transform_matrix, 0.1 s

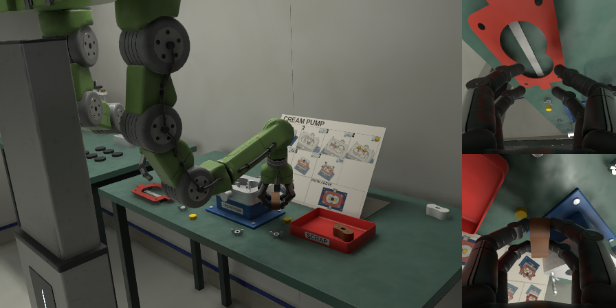R 488 -148 930, 23 28 -93, -68 73 5, 21, tips 18 -17 147, 18 19 146, -18 19 146, -18 -18 146. L 413 375 926, -14 -35 -93, 93 -37 1, 40, tips 18 28 147, 18 -28 146, -18 -28 147, -18 28 146. Base. Camera -457 -998 1465, 65 71 -29, 72 -69 -7
right matrix: -0.693 -0.682 0.234 0.488 -0.623 0.730 0.280 -0.148 -0.361 0.048 -0.931 0.930; gripper: 0.021; thumb: 0.018 -0.017 0.147; index: 0.018 0.019 0.146; middle: -0.018 0.019 0.146; ring: -0.018 -0.018 0.146
left matrix: 0.349 0.927 -0.136 0.413 0.858 -0.374 -0.352 0.375 -0.377 0.006 -0.926 0.926; gripper: 0.040; thumb: 0.018 0.028 0.147; index: 0.018 -0.028 0.146; middle: -0.018 -0.028 0.147; ring: -0.018 0.028 0.146
base: 0.000 0.000 0.000

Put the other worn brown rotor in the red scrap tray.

right matrix: -0.716 -0.663 0.218 0.497 -0.615 0.747 0.252 -0.176 -0.330 0.047 -0.943 0.934; gripper: 0.006; thumb: 0.018 -0.005 0.142; index: 0.018 0.001 0.140; middle: -0.018 0.002 0.140; ring: -0.018 -0.002 0.140
left matrix: 0.348 0.927 -0.136 0.413 0.858 -0.374 -0.352 0.375 -0.377 0.006 -0.926 0.926; index: 0.018 -0.028 0.147
